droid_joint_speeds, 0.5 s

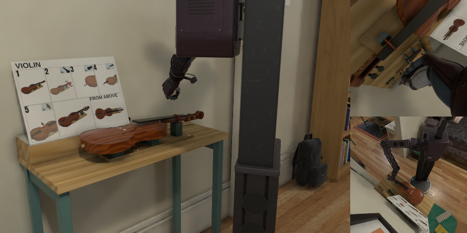R joints -4 94 -49 121 11 -53 18, 293 -478 979, 1 -83 -56, 71 40 -58, 3, tips 13 30 104, 19 46 105, 5 46 104, -8 35 47, -18 36 43. Torso joints 832. Base. Camera -152 895 1248, 30 -92 -24, -95 -31 -1

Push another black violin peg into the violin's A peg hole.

[-0.41, -0.08, -0.41, 0.21, -0.94, -0.56, -0.48, 1.00, 0.000, 0.000, 0.000, 0.000, 0.000, 0.000, 0.000, 0.000, 0.000, 0.000, 0.000, 0.000, 0.000, 0.000, 0.000, 0.000, 0.000, 0.000, 0.000]
